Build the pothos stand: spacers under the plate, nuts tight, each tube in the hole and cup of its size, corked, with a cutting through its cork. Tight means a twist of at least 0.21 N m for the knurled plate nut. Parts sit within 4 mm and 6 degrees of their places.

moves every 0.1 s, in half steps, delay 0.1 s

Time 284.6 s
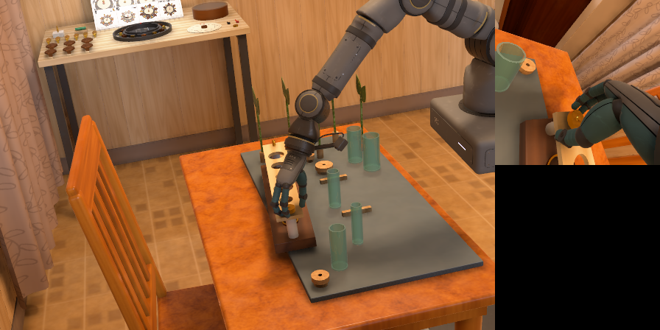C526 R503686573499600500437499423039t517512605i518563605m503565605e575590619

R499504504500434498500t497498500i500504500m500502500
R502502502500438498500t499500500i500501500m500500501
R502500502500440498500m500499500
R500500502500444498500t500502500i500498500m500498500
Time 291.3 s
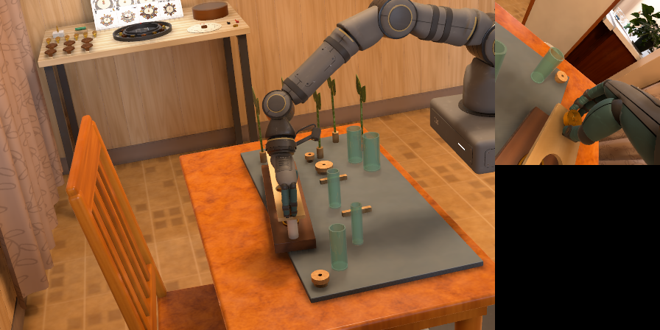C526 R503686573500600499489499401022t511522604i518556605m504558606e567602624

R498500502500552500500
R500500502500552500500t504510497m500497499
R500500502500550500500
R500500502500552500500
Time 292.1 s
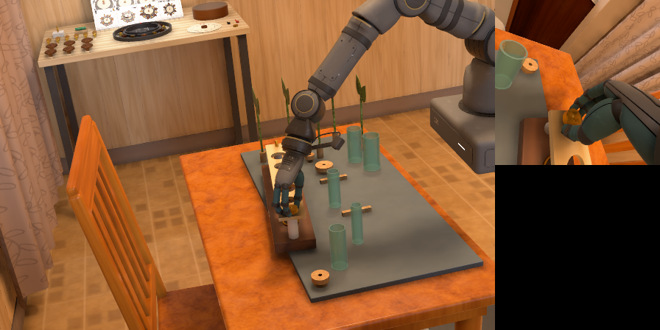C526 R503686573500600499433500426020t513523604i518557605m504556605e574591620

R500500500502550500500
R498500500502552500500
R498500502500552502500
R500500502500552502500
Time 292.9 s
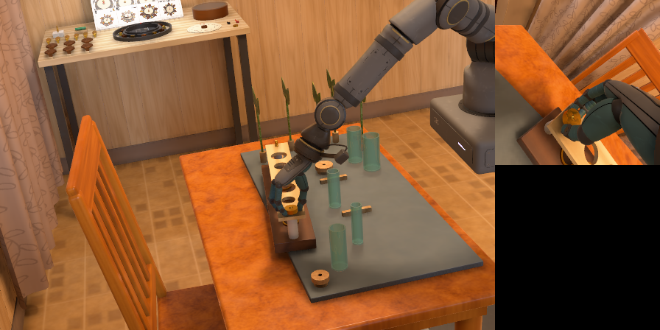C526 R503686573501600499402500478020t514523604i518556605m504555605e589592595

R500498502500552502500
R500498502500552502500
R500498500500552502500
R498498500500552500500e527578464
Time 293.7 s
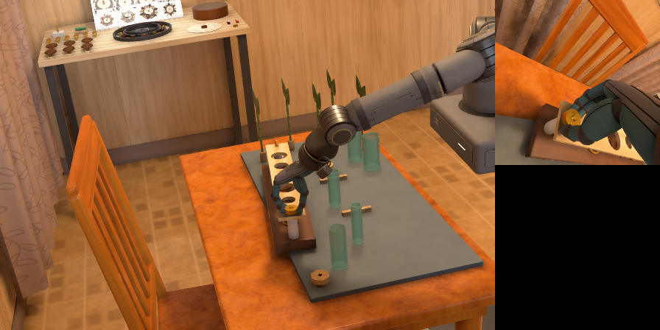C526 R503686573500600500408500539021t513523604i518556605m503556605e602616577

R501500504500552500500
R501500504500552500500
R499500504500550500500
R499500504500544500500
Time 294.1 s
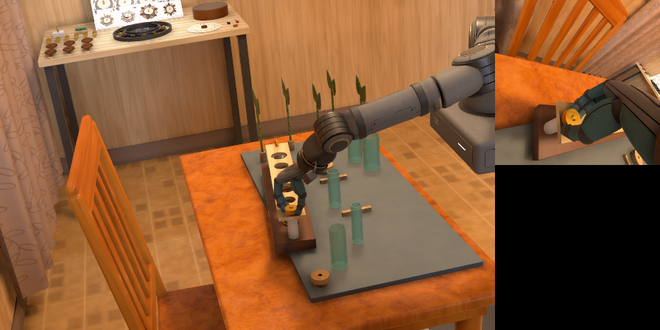C526 R503686573500600500424500565021t513522604i518557606m503556606e599623577

R499500504500536500500
R501500504500526500500t501510497i500493498
Rt501511497i500492498
R501500504500506500500m500499499
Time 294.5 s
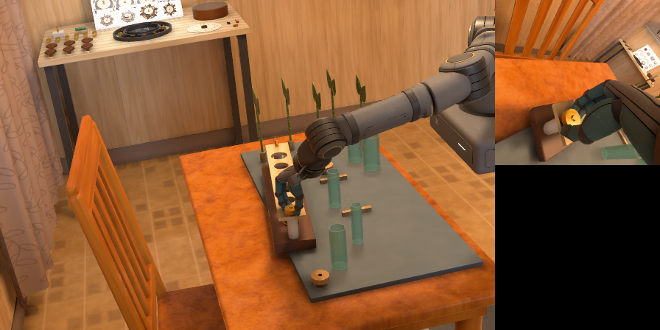C526 R503686573499600500441499581021t513522605i518556605m503555606e594627580

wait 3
Rt500506499i499496499
Rt500501500i500500501
Rt500499500i500501500m500501500
Rt500499500i500502500m500502500
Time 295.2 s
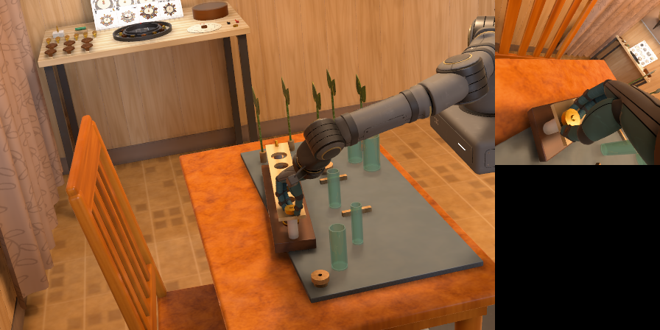C526 R503686573499600501443499582022t513521605i518556606m503555605e593627580

Rt500498499i500503499m500503500
Rt500498500i500503500m500504500
Rt500492500i500510500m500509501
Rt500490500i500513500m500512500
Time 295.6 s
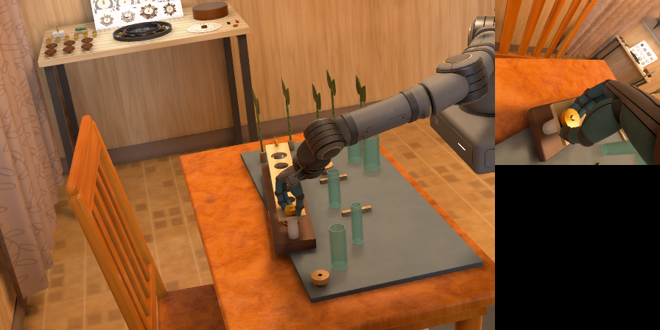C526 R503686574499600500443499582028t513518604i518559605m503559605e593627580

Ri499513499
Ri499506500m500506500
Ri499500500m500502500
Ri500498500
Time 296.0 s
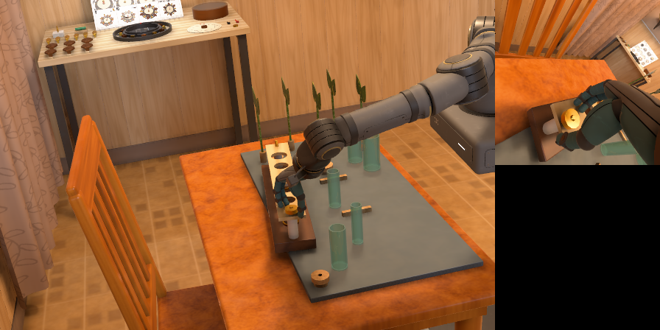C526 R503686573499600500443499582048t513509604i517571605m503570605e593627580

R500500500500498500500
R500500500500492500500t499500500
R500498500500480500500i500499500
R500498500500466500500
R500498500500452500500e543480479
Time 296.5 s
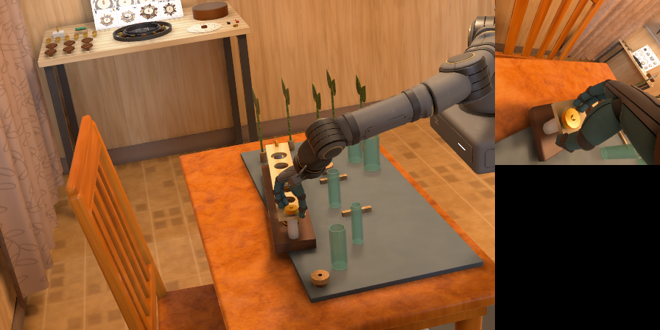C526 R503686573499600501437499578048t513509604i518570605m503570605e594626580

R500500502500440498500e543472481
R500500502500434500500
R498500502500430500500
R498500502500430500500
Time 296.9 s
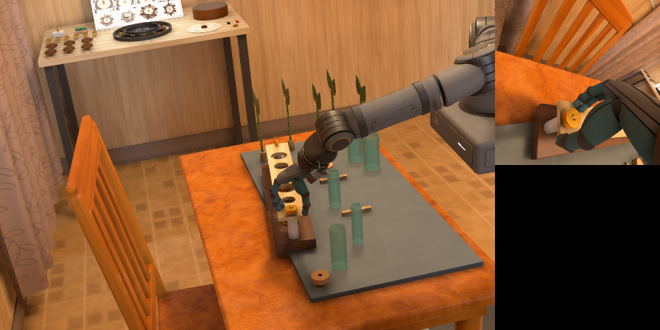C526 R503686573500600500414500551048t512509604i518569605m503570605e601622576

R498500502500430500500
R500500502500430500500
R500500502500430500500
R500500502500430498500
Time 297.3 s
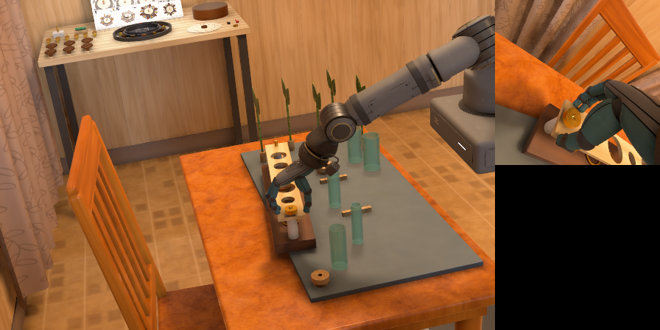C526 R503686573500600500401500512048t512509604i518569605m503570605e601609579

R498500502500430498500
R498500500500428498500
R498498500498428500500
R498496500498428500500m501499501
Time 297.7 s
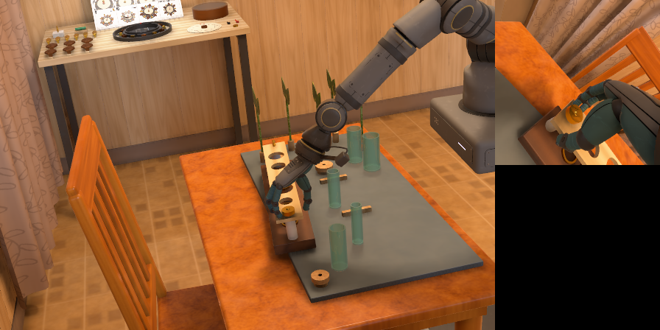C526 R503687573500600501404501470048t512509604i517569605m503570605e589593595

R498494500498428500500e438490607
R498494500498428500500
R498498500498428498500
R498500502500428498500
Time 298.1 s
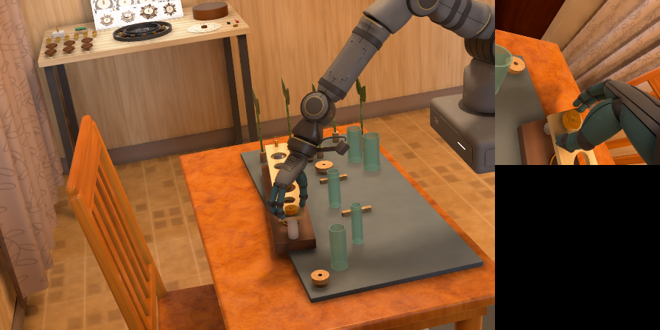C526 R503686573499600500425499434048t512509604i517569605m504569606e578589614

R501500504500430498500
R503500504500434498500t500503500i500498500m499498499
R503502504500438498500t501507500i500496500m499497499
R500502502500440498500t500501500i500499500m499499499
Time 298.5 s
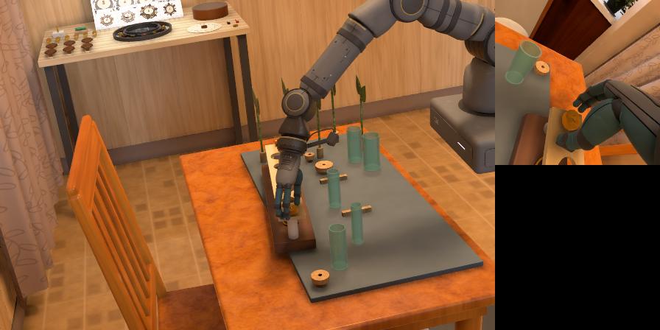C526 R503686573499600500458500409045t512510604i517568605m504568605e572594621

R500502502500442498500t500504500i500497500m500498500
R500500502500446498500t500501500
R500498502500452500500t500503500m500499500
R498498502500462500500t500507500i500496500m500498500
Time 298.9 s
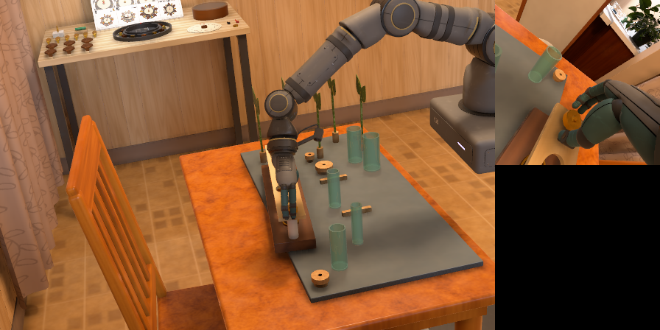C526 R503686573500600500492500400039t513514604i517565605m503566605e568602622

R500500502500472500500t500501500i500499500m500499500
R500500502500484500500t500499500m500499500
Rt500497500
hold
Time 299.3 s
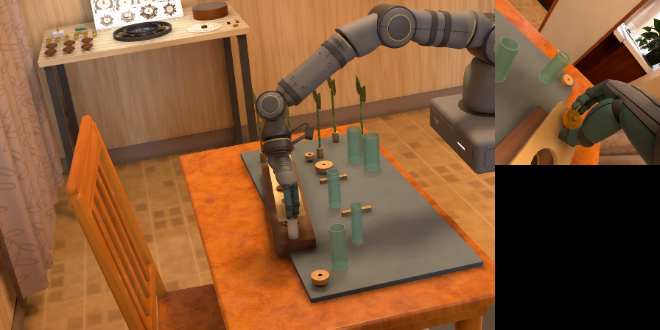C526 R503686573500600500508500400036t513516604i517564605m503565605e566607622

hold
Rt500505500i500495500m500495500
hold
Ri500495500m500495500
Rt500504500i500495500m500495500
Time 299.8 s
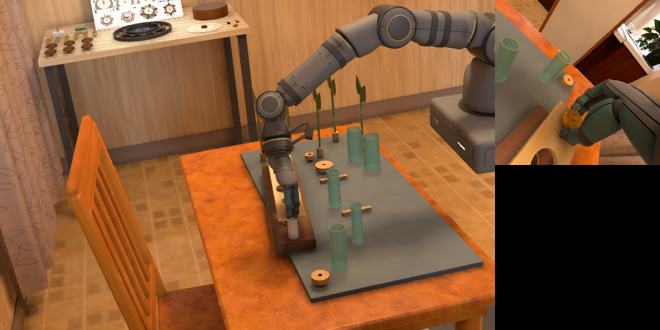C526 R503686573500600500508500400029t513519604i517560605m503560605e566608622

Rt500504500i500495500m500496500
Rt500504500i501500500m500495500
Rt500499500i500501500m500495500
Rt500503499i500497499m500500499
Rt500507498i500493499m500499499
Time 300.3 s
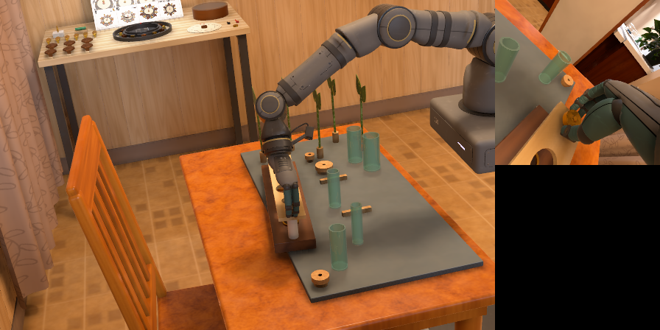C526 R503686573500600500508500400022t513522604i518557605m503556605e566608622

Rt500506499i500495499
Rt500506499i500495499
Rt500507499
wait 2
R500498500498504500500
R498498500498508500500
R498498500500518500500
R498500500500528500500
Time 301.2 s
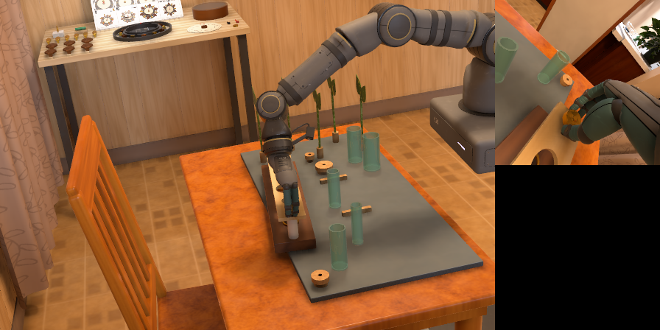C526 R503686573500600500505500400021t513522605i518557605m503556605e566607622

R500498500500540500500
R502498502500546500500t502507498m500498499
R502498502500550500500i499495498
R500498502500550500500e523460491
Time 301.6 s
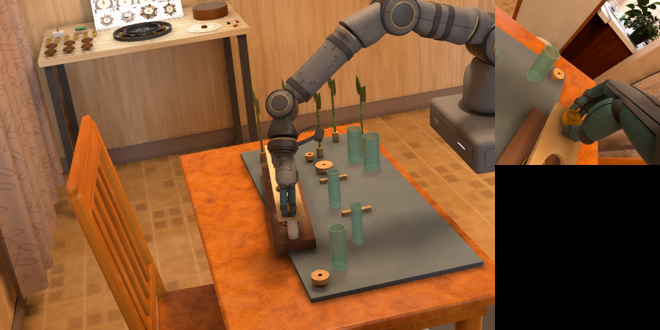C526 R503686573500600500482500402021t512523604i518556605m503556605e568601623

R500498502500552500500i499494499e522464487
R500498502500552500500t503508498e523466485
R500498502500552500500
R500498502500552500500
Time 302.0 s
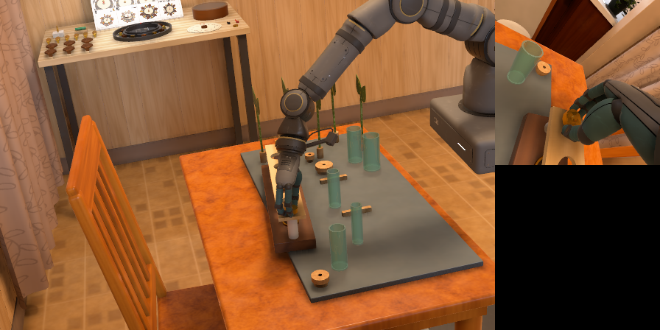C526 R503686573500600500452500412021t512523604i518557605m503556604e572594621

R500498500500550500500t502508498
R500498500500550500500
R498498502500550500500i499493498
R500500502500552500500t502509498
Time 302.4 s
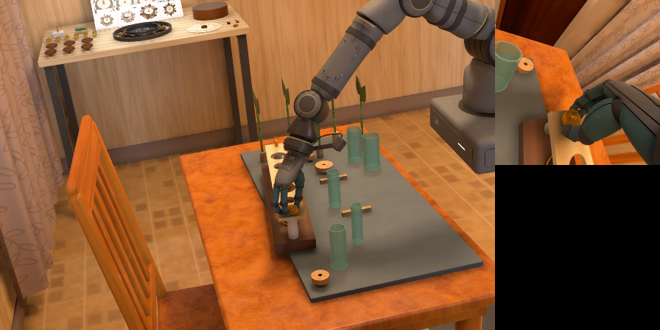C526 R503686573500600500428500430021t512523604i518556606m503556604e575590617

R500500502500552500500
R500500502500552500500t503510498i500493498
R501502504502552500500
R501502504502552500500
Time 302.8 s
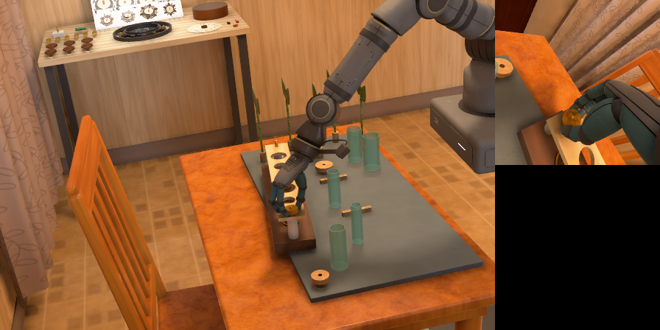C526 R503686573500600499410500456020t511523604i518556605m503556604e581589608

R500502502502552502500
R498500502500552502500
R498500502500552502500
R498500502500552500500
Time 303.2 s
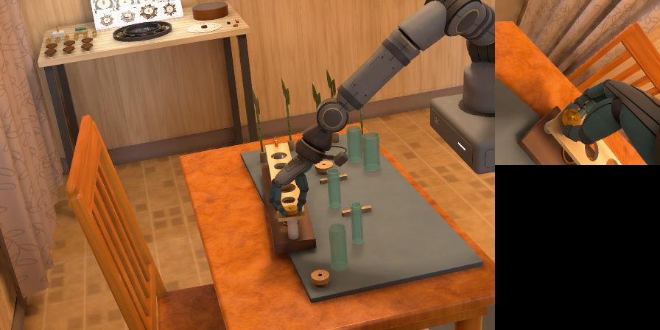C526 R503686573500600499401500485020t511523604i519556605m503556604e591594592

R500500502502552500500t506509498i498492498
R500498502502552500500
R500500502502552502500
R498500502500552502500
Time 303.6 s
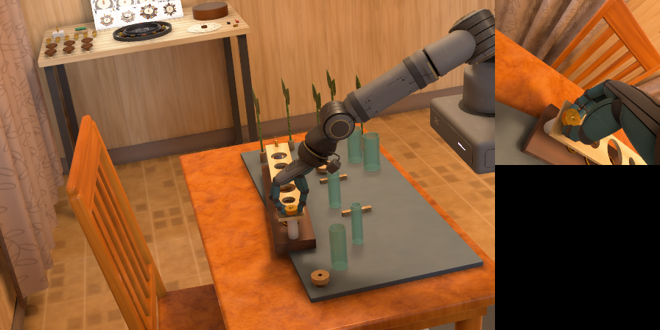C526 R503686573500600500401500516020t511523604i518556605m503555604e600606580

R498500502500552500500
R500500502500552500500
R500500502500552500500
R500500502500554500500t508510497
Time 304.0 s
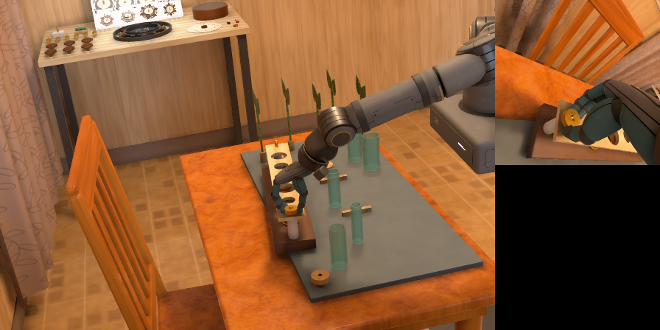C526 R503686573500600500410500545020t510523604i518556605m503555604e602617577

R498500502500554500500
R498500502500552500500
R501500504500548500500
R501500506500542500500
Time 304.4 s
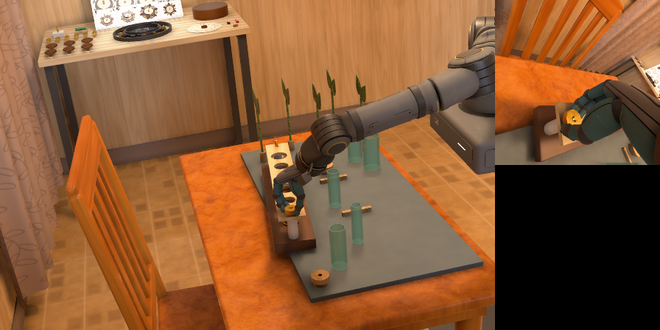C526 R503686573500600500428499570021t515523604i518556605m503556605e598624578

R501500504500532500500
R498500502500520500500t502509498i500493498
Rt502510498i500492498
hold
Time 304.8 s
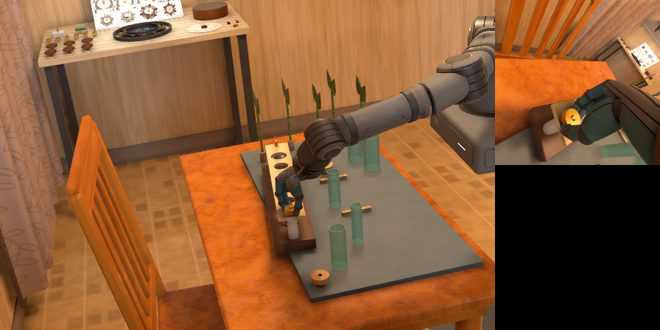C526 R503686573499600501442499581020t514523604i518556605m503555604e593627580

R498500502500502500500
Ri499493498
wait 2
Rt502508498i500495499
Rt501503500i500498500
Rt500499500i500501500m500501500
Rt500499500i500501500m500502500
Rt500498500i500502500m500503500
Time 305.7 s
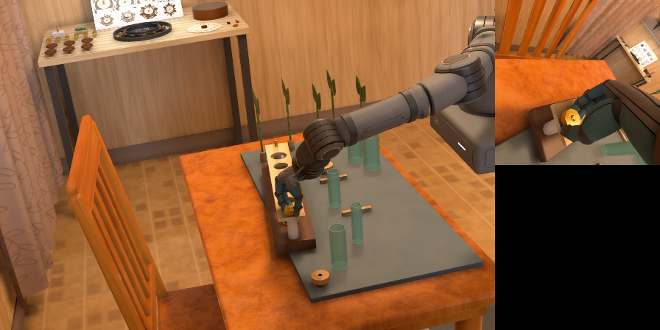C526 R503686573499600501443499582022t513521605i518557606m503555604e592627581

Rt501498500i500503500m500503500
Rt501495500i500507500m500506501
Rt500489500i500514500m500511501
Rt499491500i500514500m500510501
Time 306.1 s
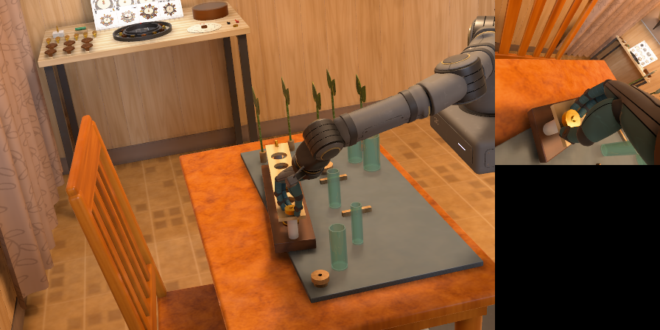C526 R503686573499600501443499582029t514518605i518560605m503559604e592627581

Ri500511499
Ri500504499
Ri500498500m501502500
Ri500496501m501502500
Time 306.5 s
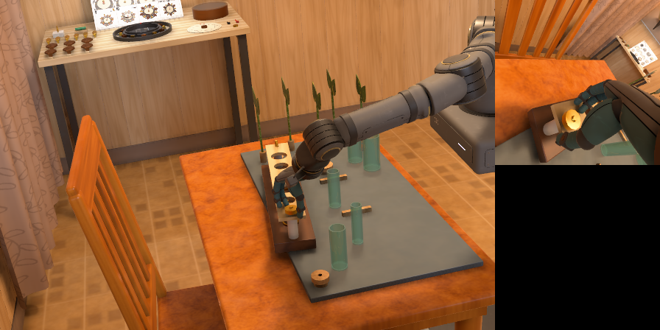C526 R503686573499600501443499582049t513510605i518574605m503568605e592627581

R500498502498494500500m500502500e509504494
R500498502498486500500i500498500m500502500
R500498502500472500500m500501500
R500496502500460500500
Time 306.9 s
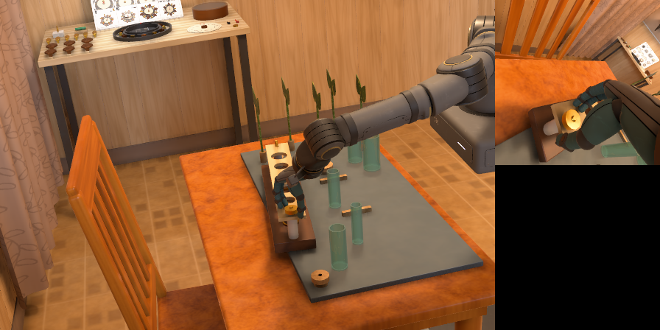C526 R503686573499600500441500580048t513509605i518570606m504570605e594627580

R500496502500446500500m500499500
R500496502500436500500
R500496502500432500500
R500498502500430500500
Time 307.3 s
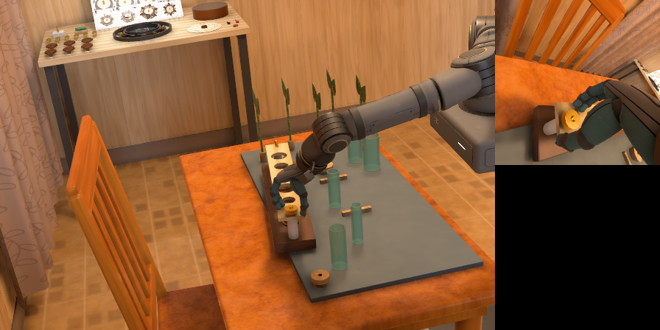C526 R503686573500600500420500560048t513509605i518569605m504570605e600623577

R498498502500430500500
R498500502500430500500
R498500502500430500500e468410543
R501500504500430500500
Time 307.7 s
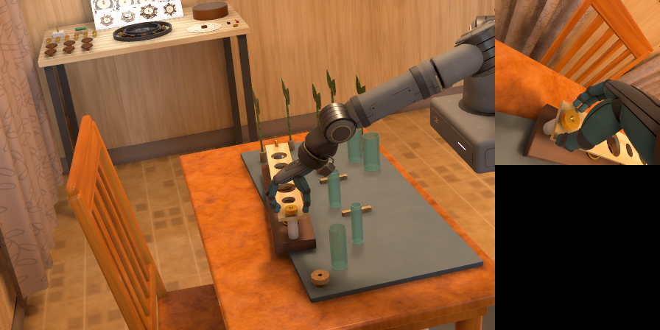C526 R503686573500600500402500522048t513509605i518569605m504570605e601610578

R500498502500430500500
R500498502500428500500
R498496500500428500500
R498494500500428500500
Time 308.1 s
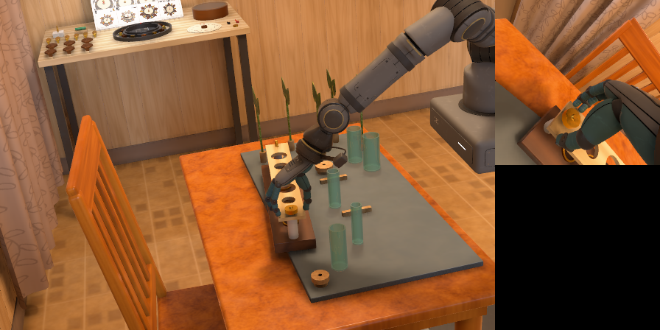C526 R503686573500600500402500481048t513509605i518569605m504569605e591594591

R498494498500428500500
R498496500498428500500
R498498500498428498500e455514568
R499500504498428498500e463524548
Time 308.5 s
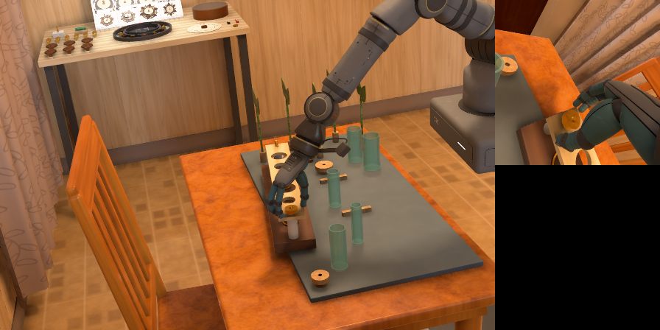C526 R503685573499600501419500442048t513509605i518569605m504569605e580589611

R499502504500430498500e468530531
R499502504500432498500t500502500i500498500m500498500e468534525
R499502504500436498500t500504500i500497500m500499500
R500502502500438498500t500502500i500498500m500498500
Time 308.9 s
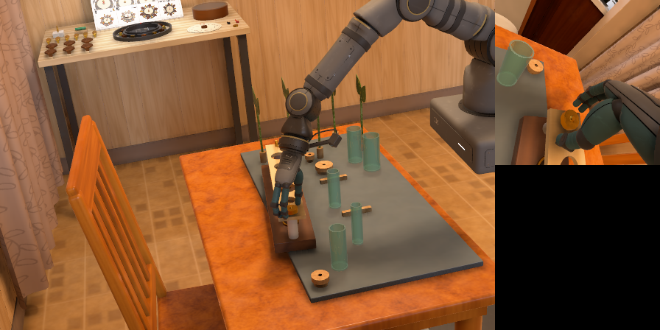C526 R502685573499600500449500414047t513509605i518569605m504569605e574593618

R500502502500442498500t500502500i500498500m500499500
R498502502500444500500t500506500i500496500m500497500
R498502500500450500500t499500500i500499500m500499500
R500502500498456500500t500504500i500497500m500498500
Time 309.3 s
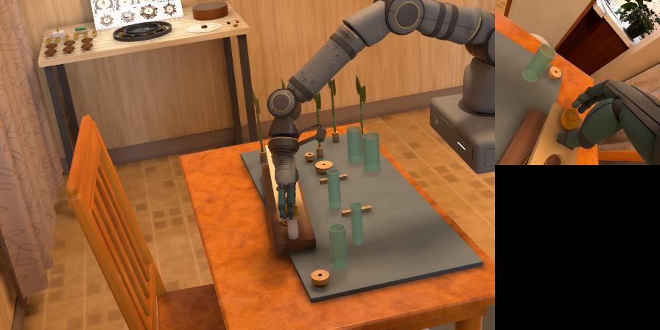C526 R502686573500600500483500401041t513513605i518566605m504567605e569601620

R500502502500466498500t500500499i500499500m500498500
R500500502500478498500t500503500i500498500m500499500
R500500502500488500500t500499500i501500500m500499500
Ri500501500
